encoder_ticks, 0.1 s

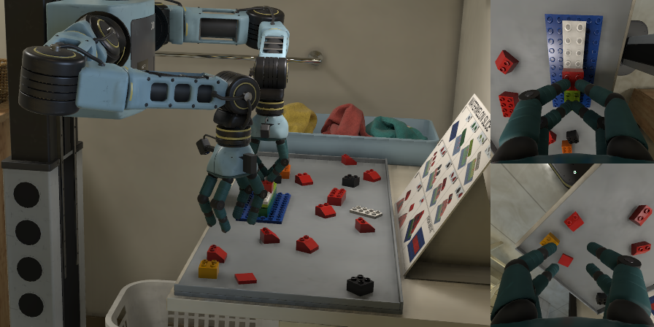R joints 35 87 -44 127 83 -84 -11, 361 -340 100, 0 0 -100, 64 77 0, 42, tips 18 -30 131, 19 29 131, -19 30 131, -19 -29 131. L joints 90 23 -102 109 -94 79 -94, 383 23 81, 0 0 -100, -100 0 0, 5, tips 18 11 130, 19 -10 130, -19 -5 129, -19 5 129. Torso joints 681. Base. Camera 552 -1675 559, -12 96 -26, 99 13 3
2445,3042,1551,3493,2991,1092,1923,42,18,-30,131,19,29,131,-19,30,131,-19,-29,131,3075,2311,884,3285,982,2941,975,5,18,11,130,19,-10,130,-19,-5,129,-19,5,129,681,0,0,2048

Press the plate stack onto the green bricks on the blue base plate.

2444,3042,1551,3492,2991,1093,1922,42,18,-30,131,19,30,131,-19,29,131,-19,-29,131,3074,2306,885,3283,983,2942,977,0,18,-3,123,19,12,117,-19,13,117,-19,-12,118,681,0,0,2048
